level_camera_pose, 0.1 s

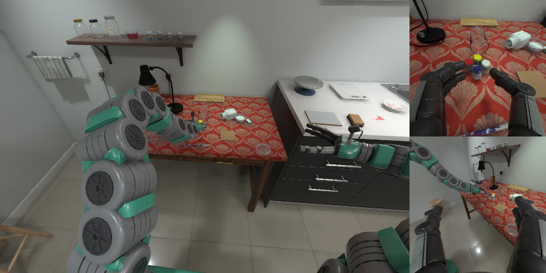R 367 432 470, -82 13 56, 57 9 82, 126, tips 0 -75 146, 12 74 147, -12 74 147. L -45 641 820, 16 47 87, 98 0 -18, 41, tips 0 30 145, 12 -29 147, -12 -29 147. Camera 738, 0 67 74, 100 0 0
R592608368418513556557509582126t500500500i500500500m500500500 L489660455516547587598500482041t500500500i500500500m500500500

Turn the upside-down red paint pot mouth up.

R592608367
